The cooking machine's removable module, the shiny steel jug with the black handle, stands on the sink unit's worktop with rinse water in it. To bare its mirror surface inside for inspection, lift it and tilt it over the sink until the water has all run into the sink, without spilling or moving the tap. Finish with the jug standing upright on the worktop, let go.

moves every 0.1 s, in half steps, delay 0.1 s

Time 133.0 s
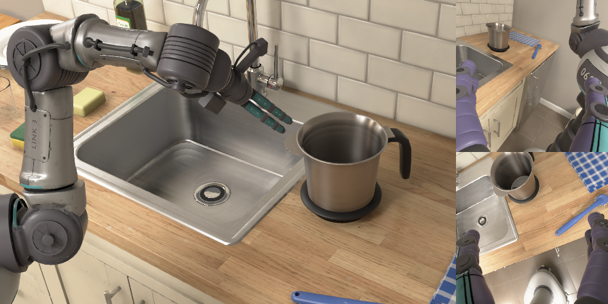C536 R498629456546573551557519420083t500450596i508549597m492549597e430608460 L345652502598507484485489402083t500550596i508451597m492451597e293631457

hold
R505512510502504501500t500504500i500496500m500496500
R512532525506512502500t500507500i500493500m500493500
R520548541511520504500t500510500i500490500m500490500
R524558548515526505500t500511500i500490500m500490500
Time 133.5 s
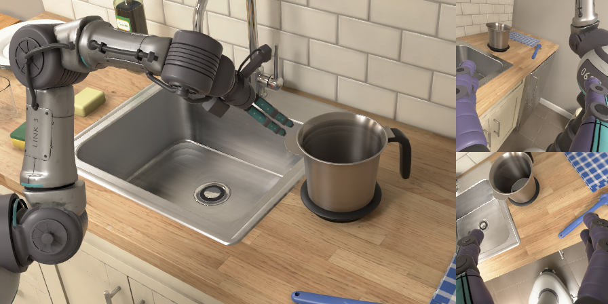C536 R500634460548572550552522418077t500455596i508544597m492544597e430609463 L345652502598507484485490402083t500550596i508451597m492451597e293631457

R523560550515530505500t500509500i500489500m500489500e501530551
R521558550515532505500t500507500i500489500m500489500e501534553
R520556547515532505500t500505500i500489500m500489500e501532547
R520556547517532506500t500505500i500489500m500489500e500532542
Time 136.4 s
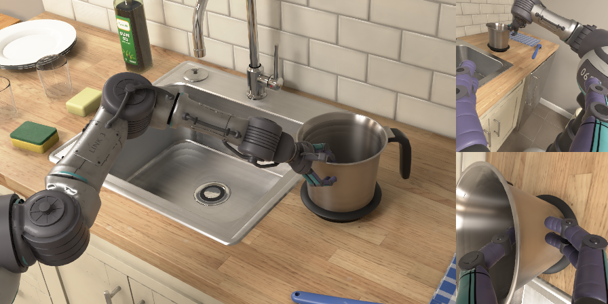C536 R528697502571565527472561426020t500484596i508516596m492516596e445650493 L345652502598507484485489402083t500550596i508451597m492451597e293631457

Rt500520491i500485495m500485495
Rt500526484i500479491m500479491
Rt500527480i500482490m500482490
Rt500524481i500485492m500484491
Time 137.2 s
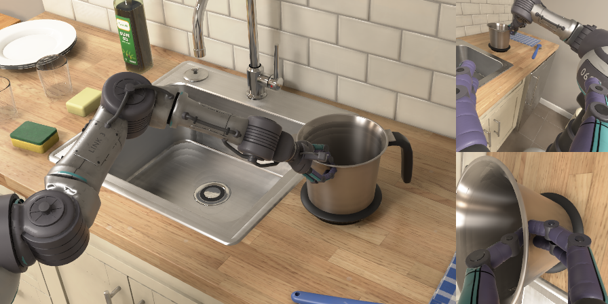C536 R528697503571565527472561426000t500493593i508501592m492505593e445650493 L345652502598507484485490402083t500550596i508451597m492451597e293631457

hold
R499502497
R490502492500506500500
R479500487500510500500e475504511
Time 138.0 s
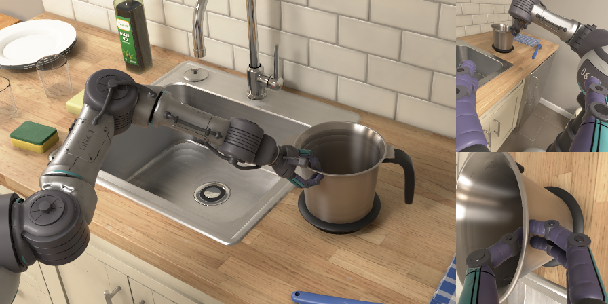C536 R520697498574564518464562430000t500492594i508501593m492502592e438650495 L345652502598507484485490402083t500550596i508451597m492451597e293631457

R446500473500526500500
R444500472500526500500
R443500474502528501500t500525479i500488492m500488493
R445502475502530501500
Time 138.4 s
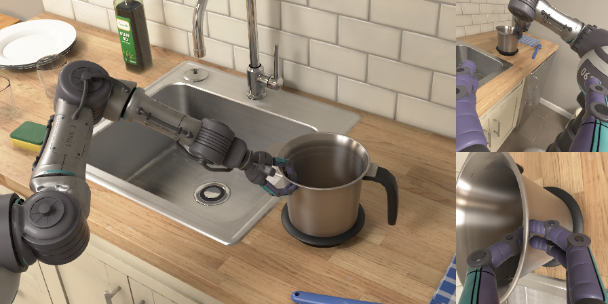C536 R507697492576565501449562440000t500493594i508501593m492502592e426643495 L345652502598507484485489402083t500550596i508451597m492451597e293631457

R445502477500532500500
R446502479500532500500
R453500484500530500500
R462500489500528500500
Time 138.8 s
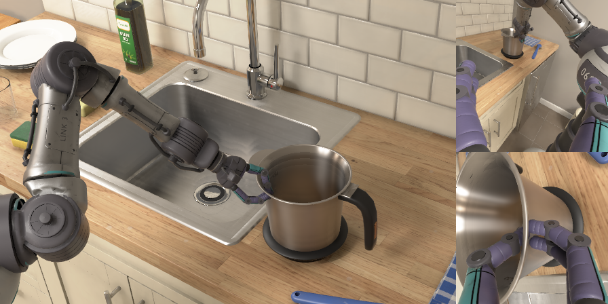C536 R497697487575565486438562452000t500493594i508501592m492502592e424633490 L345652502598507484485490402083t500550596i508451597m492451597e293631457

R470502494500524500500
R478502497500518500500m500489495
R488500498500510500500
R496502499500504500500
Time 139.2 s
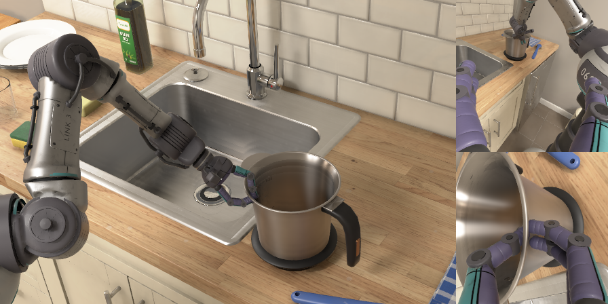C536 R491697486572565474431562462000t500493594i508501592m492502592e427627486 L345652502598507484485490402083t500550596i508451597m492451597e293631457

hold
hold
R500500500
hold
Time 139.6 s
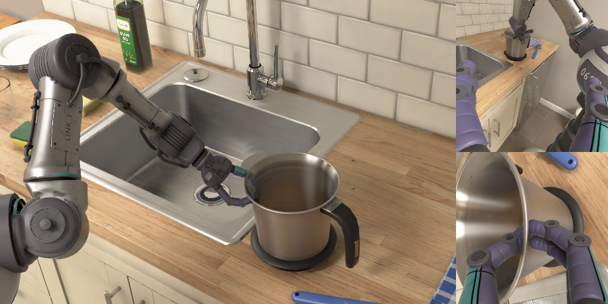C536 R491697486572565474431562463000t500493594i508501592m492502592e427627486 L345652502598507484485490402083t500550596i508451597m492451597e293631457

hold
hold
R500500500
hold
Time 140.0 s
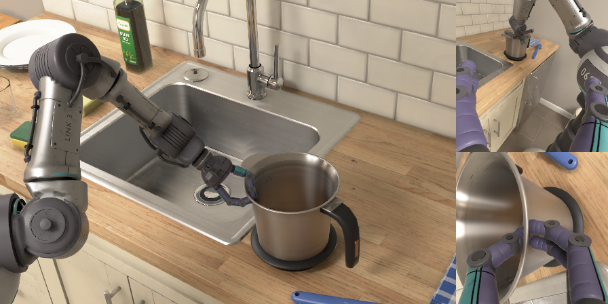C536 R491697486571565474430561463000t500493594i508501592m492503592e427626486 L345652502598507484485490402083t500550596i508451597m492451597e293631457

hold
hold
Rt500520486i500491494m500492497
Rt500506497i500497499m500498499
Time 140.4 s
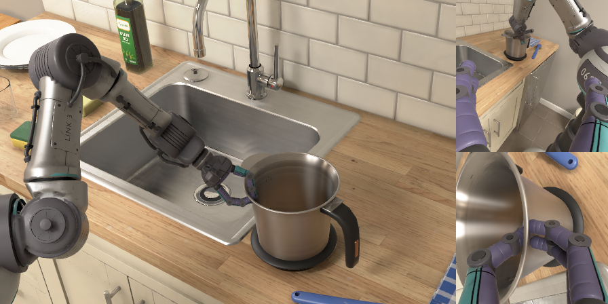C536 R491697486571565474430561463000t500493594i508502592m492503592e427626486 L345652502598507484485490402083t500550596i508451597m492451597e293631457

Rt500499500i500501500m500501500
hold
Rt500499500i500501500
Ri500501500m500502501
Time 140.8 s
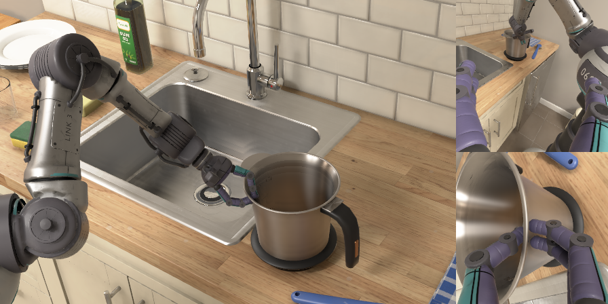C536 R491697486572565474431562463001t500490595i508503593m492503592e427627486 L345652502598507484485490402083t500550596i508451597m492451597e293631457

R498494499i500501500
R491472501t500495500i500506501m500506501
R489448502t500490501i500513503m500512503
R497432497499496497500t500488501i500518503m500515503
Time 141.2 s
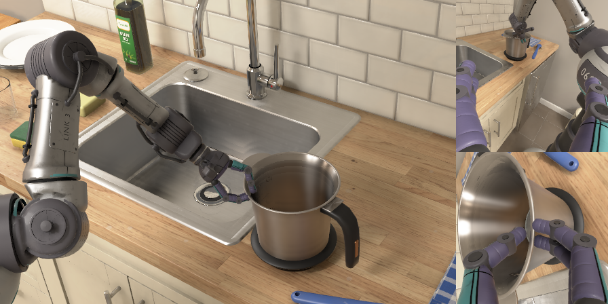C536 R490691486572565474431562463011t500487595i508508594m492508594e426621481 L345652502598507484485489402083t500550596i508451597m492451597e293631457

R509432492496492494500m500514503
R508458494498494495500t500494500i500509501e502474469
Re516484478
R508492494498494495500t500497500i500502500m500503500
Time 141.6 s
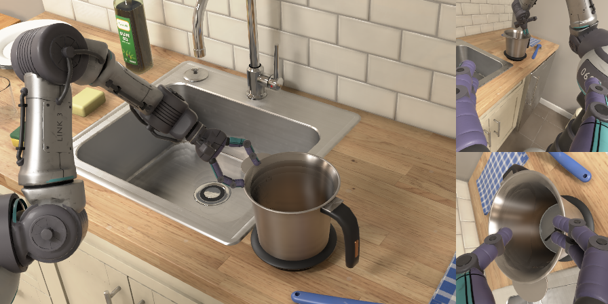C536 R491681485574562476434563459032t500478596i508522596m492521596e426616475 L345652502598507484485490402083t500550596i508451597m492451597e293631457

R524480485493482489500t500495500i500505500m500505500e491498497
R535474478493474483500t500492500i500508500m500508500e478506509
R536480474491474482500t500491500i500509500m500509500e474518525
R534490474491476484500e493516521
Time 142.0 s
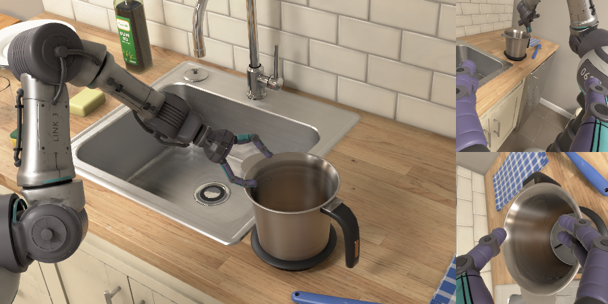C536 R497677482583554484447567448044t500472596i508527596m492527597e425615474 L345652502598507484485490402083t500550596i508451597m492451597e293631457

R536496470489476483500e532496492
R536502468489472483500e570480463
R536506470491470482500
R534510474492468480500
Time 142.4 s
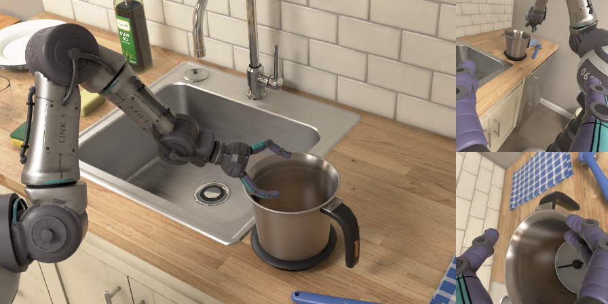C536 R506677475591540499470567433054t500467596i508532596m492532597e435614470 L345652502598507484485490402083t500550596i508451597m492451597e293631457

R532514475490468480500
R528518474489470482500e568520481
R527520471489470482500e560532497
R525522471490470480500e562538498
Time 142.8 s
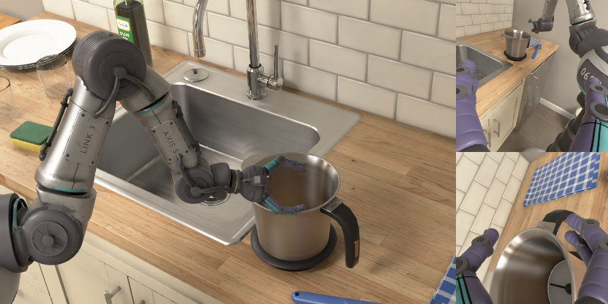C536 R512680470594529516493565425054t500467596i508532596m492532597e448616465 L345652502598507484485490402083t500550596i508451597m492451597e293631457

R522526472489470482500
R522530474489470482500
R520532473490470480500
R517534474491470482500
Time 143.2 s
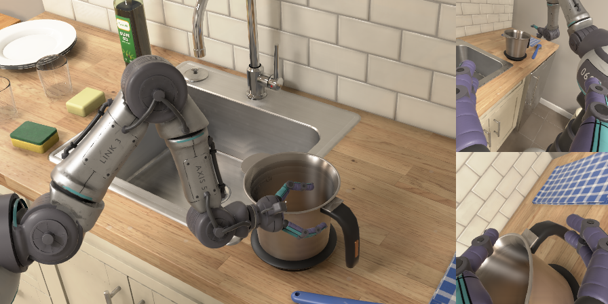C536 R517686464592517536520558421054t500467596i508532596m492532597e462625464 L345652502598507484485490402083t500550596i508451597m492451597e293631457

R515536475491470482500
R513540475490472480500
R510544478489472482500
R508548482489472482500
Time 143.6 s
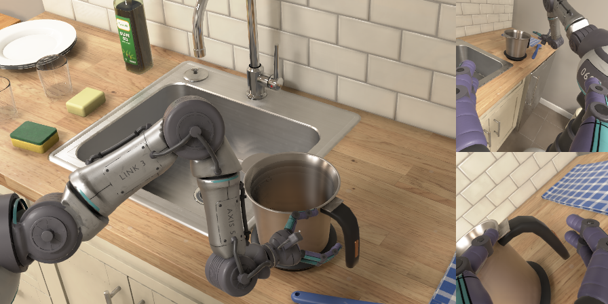C536 R520695459583508555545548425054t500467596i508532596m492532597e474640460 L345652502598507484485490402083t500550596i508451597m492451597e293631457

R506548487491472482500
R506548494493474485500
R508542501494480487500
R509532505495486490500
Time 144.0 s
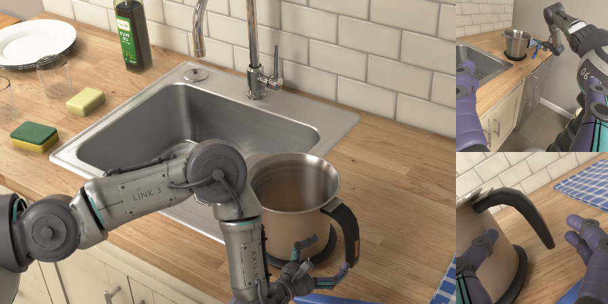C536 R522705457571502570565537433054t500467596i508532596m492532597e481655454 L345652502598507484485490402083t500550596i508451597m492451597e293631457

R507516504496492494500
hold
R500500500
hold
R501500503
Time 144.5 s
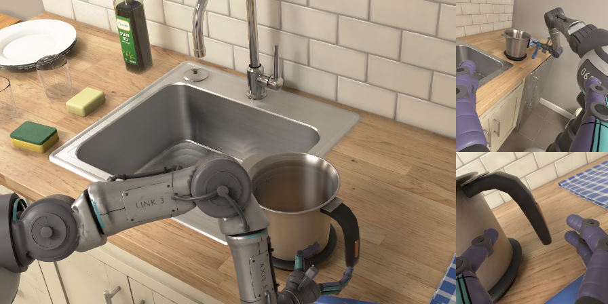C536 R523708458567501574570532436054t500467596i508532596m492532597e482659451 L345652502598507484485490402083t500550596i508451597m492451597e293631457

R514498513500498500500
R528498524500496500500
R535500533500496500500
R538500538500496500500
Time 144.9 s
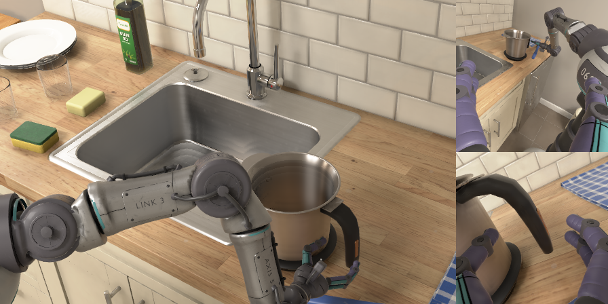C536 R527708462566501575571532437054t500467596i508532596m492532597e482659451 L345652502598507484485490402083t500550596i508451597m492451597e293631457

R539500541500496500500
R539498541t500503500i500497500m500498500
R534498537t500506500i500494500m500494500
R529500533t500510500i500491500m500491500
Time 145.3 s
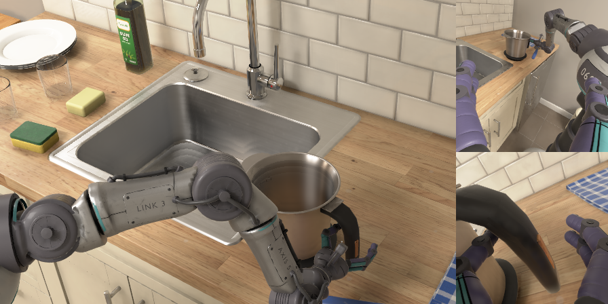C536 R535708471564501577572532439052t500468596i508531596m492531596e482660451 L345652502598507484485490402083t500550596i508451597m492451597e293631457

R524500529t500511500i500489500m500489500
R519500524i500488500m500488500
R511500512i500495500m500495500
Rt500504500i500495500m500495500
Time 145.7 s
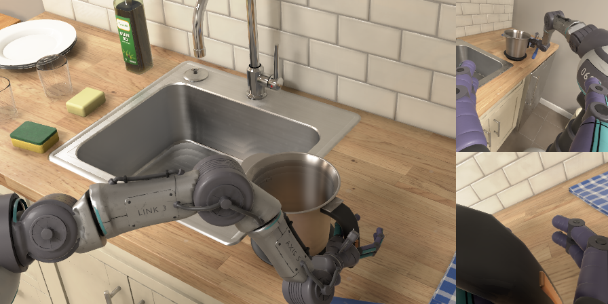C536 R540708477564501577572533439030t500479596i508520596m492520597e482662451 L345652502598507484485490402083t500550596i508451597m492451597e293631457

Rt500504500i500497500m500497500
Rt500504500i500496500m500495500
Rt500504500i500496500m500495500
Rt500504500i500496500m500495500
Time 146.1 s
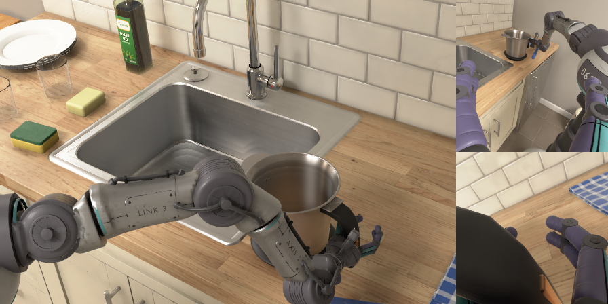C536 R540708477564501577572533439021t500483596i508516596m492515597e482662451 L345652502598507484485490402083t500550596i508451597m492451597e293631457

Rt500504500i500496500m500495500
Rt500504500i500496500m500495500
Rt500504500i500496500m500495500
Rt500498500i500496500m500495500
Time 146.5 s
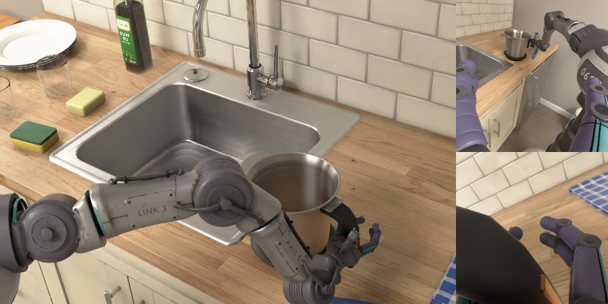C536 R540708477564501577572532439011t500488596i508511597m492509597e482662451 L345652502598507484485490402083t500550596i508451597m492451597e293631457

Ri500496500m500495500
Ri500496500m500495500
Ri500495500m500495500
Ri500495500m500496500
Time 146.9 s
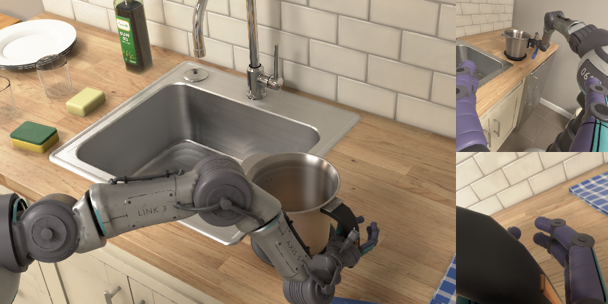C536 R540708477564501577572532439009t500485596i508507597m492505597e482662451 L345652502598507484485490402083t500550596i508451597m492451597e293631457

Ri500495500
Rt500503499i500498499m500497498
Rt500514495i500491495m500490494
Rt500524487i500484489m500483488
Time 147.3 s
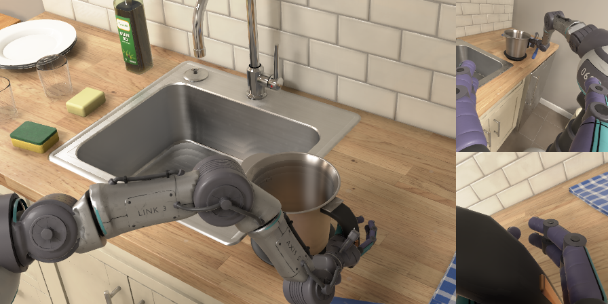C536 R540708477564501577572532439004t500486595i508502596m492501596e482662451 L345652502598507484485490402083t500550596i508451597m492451597e293631457

Rt500527480i500480485m500480484
Rt500520484i500485488m500484487
Rt500515489i500487491m500487491
Rt500509495i500492496m500492496
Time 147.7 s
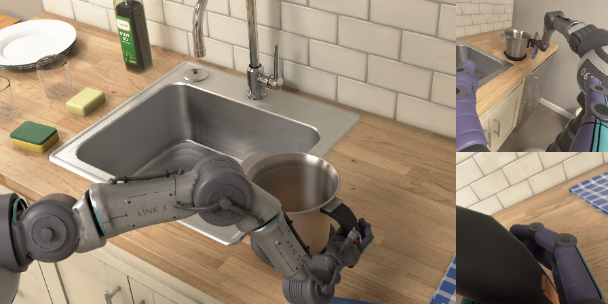C536 R540708477564501576572532439000t500505585i508489587m492487586e482662451 L345652502598507484485489402083t500550596i508451597m492451597e293631457

Rt500508496i500493497m500492496
Rt500509497i500488494m500489494
Rt500510496i500487492m500489492
Rt500511494i500486491m500489491
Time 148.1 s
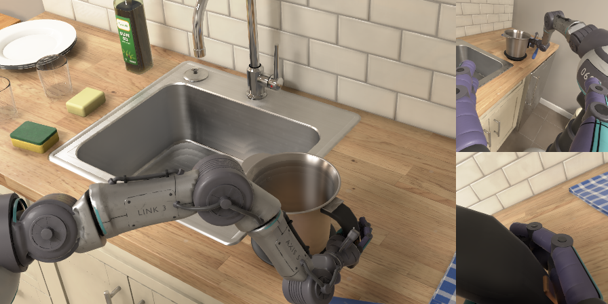C536 R540708477565501576572532439000t500508586i508488590m492486590e482662451 L345652502598507484485489402083t500550596i508451597m492451597e293631457

Rt500512492
Rt500512490i500490491
hold
R501496498505500504500
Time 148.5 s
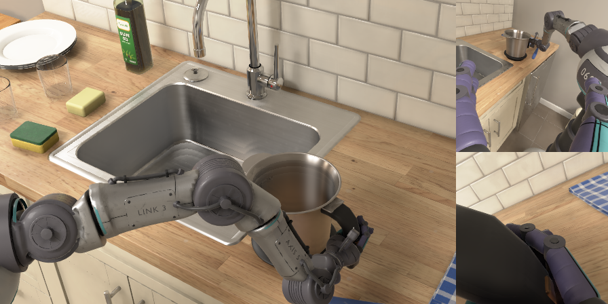C536 R540708477565501576572532439000t500511587i508485589m492485589e482662451 L345652502598507484485489402083t500550596i508451597m492451597e293631457

R501494498508500509500t500510492
R503486499511500512500t500509494i500492493
R501476498513500513500m500490491
R500466500509498510500t500509493
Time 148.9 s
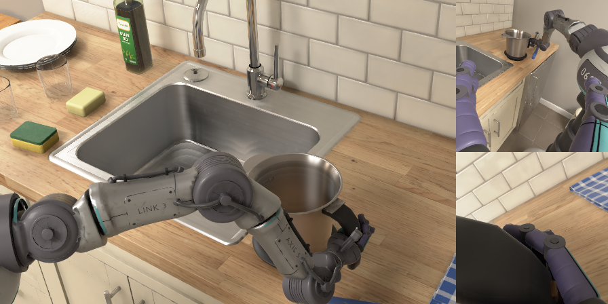C536 R540707477565501576569541440000t500511587i508484588m492486589e482661451 L345652502598507484485489402083t500550596i508451597m492451597e293631457

R500460500506498508500t500510491
R498458499m500487489
R498462499504500506500
R497472501t500509492
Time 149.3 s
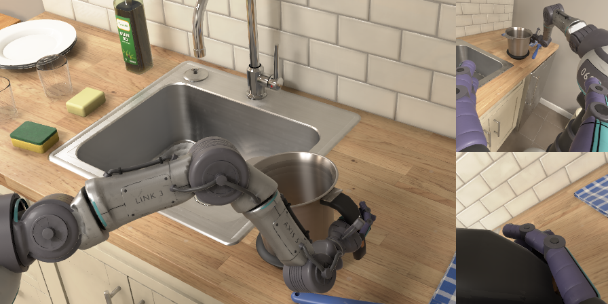C536 R541699477565500576568544442000t500512587i508484589m492489590e481655454 L345652502598507484485489402083t500550596i508451597m492451597e293631457

hold
hold
hold
R489482509501500504500
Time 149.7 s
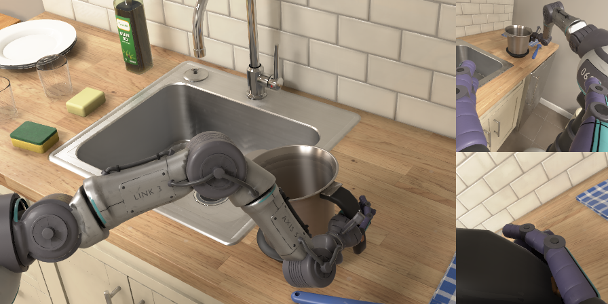C536 R541697477565500576569544442000t500511587i508484589m492489590e480653455 L345652502598507484485489402083t500550596i508451597m492451597e293631457

R478468520496502501500
R468460531493504496500t500509494m500486488
R461460539492504493500
R456458548488506492500
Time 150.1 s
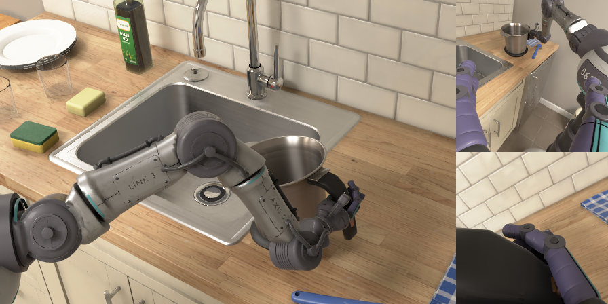C536 R535691482566499575570536438000t500511587i508484589m492488589e477647459 L345652502598507484485489402083t500550596i508451597m492451597e293631457

R450456555485506488500t500510492
R441456560484506486500
R438460563482508485500
R437462565480508485500
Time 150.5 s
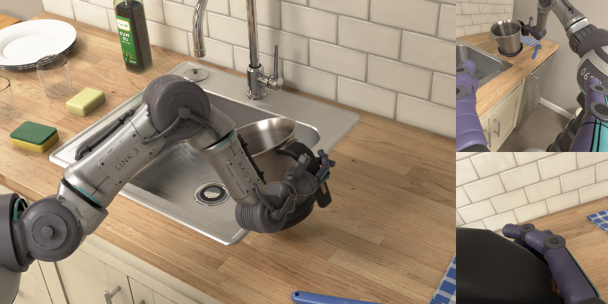C536 R524683495570500571570516431000t500511587i508484589m492488589e468636468 L345652502598507484485489402083t500550596i508451597m492451597e293631457

R437464567478506484500
R437468567480506485500
R437472567479506487500
R437476567479506487500
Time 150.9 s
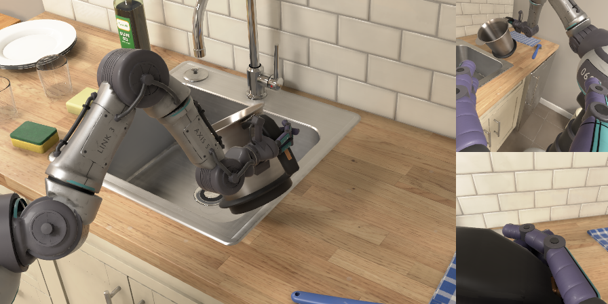C536 R510676509574500567567492426000t500511587i508484589m492487589e453628478 L345652502598507484485489402083t500550596i508451597m492451597e293631457

R437478567477506486500
R436480565475504485500
R436482563476504483500m500488491
R441486560478504484500
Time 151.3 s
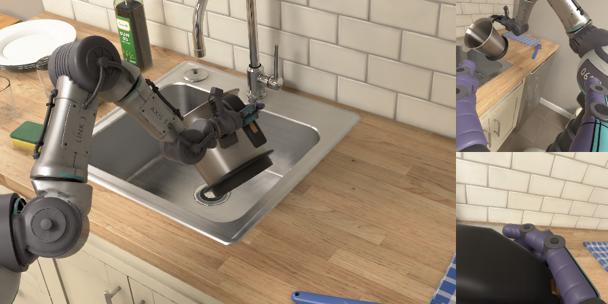C536 R496673524577501564561468428000t500511587i508484589m492486588e434627485 L345652502598507484485489402083t500550596i508451597m492451597e293631457

R450490553479502487500
R471494530474500483500
R489494509469500479500
R499494497464500475500t500510491m500490492
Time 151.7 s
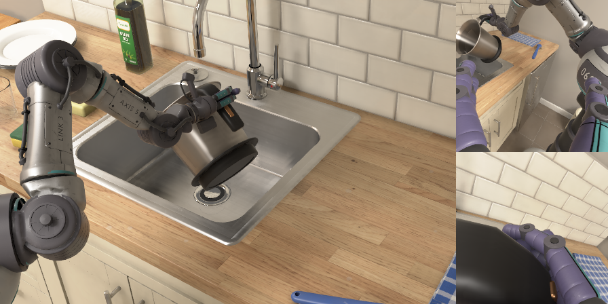C536 R487672533578501563553445435000t500511587i508484589m492485588e419631489 L345652502598507484485489402083t500550596i508451597m492451597e293631457

R501494496461500472500m500492493
R501496498458500469500t500510491
R498496499456498468500
R499494497456498468500t500510491
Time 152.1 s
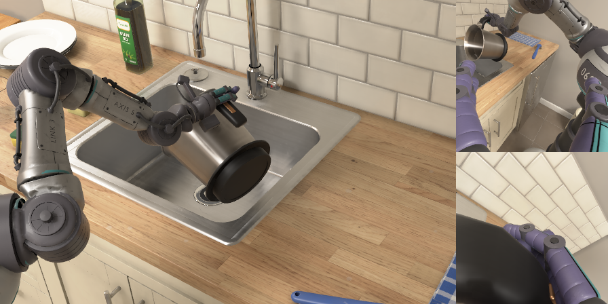C536 R488672533578501563533415460000t500511587i508484589m492484588e413637492 L345652502598507484485489402083t500550596i508451597m492451597e293631457

R499498497455500464500
R498498499455500464500
R498496499456500468500
R499496497457500471500
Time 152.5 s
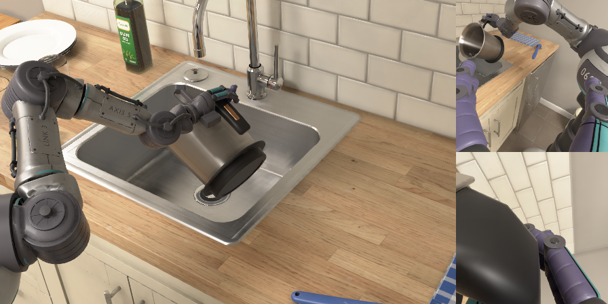C536 R487672534578500563510401488000t500511587i508484589m492484588e409642493 L345652502598507484485489402083t500550596i508451597m492451597e293631457

R499496496459500471500
R499496497459500471500
R499496497460500469500
R498494499461500472500
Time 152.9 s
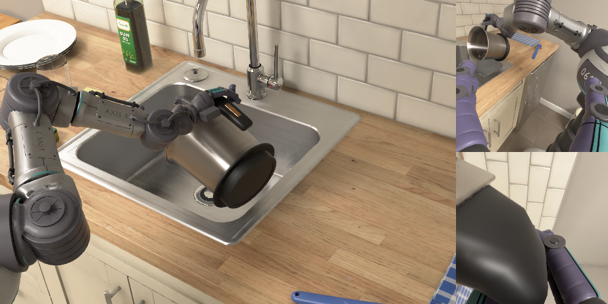C536 R488672533578500563482404522000t500512587i508484589m492484588e405649494 L345652502598507484485489402083t500550596i508451597m492451597e293631457

R498494499462500474500
R499496497464500475500
R499496496466500476500i500490491
R499496497468500476500
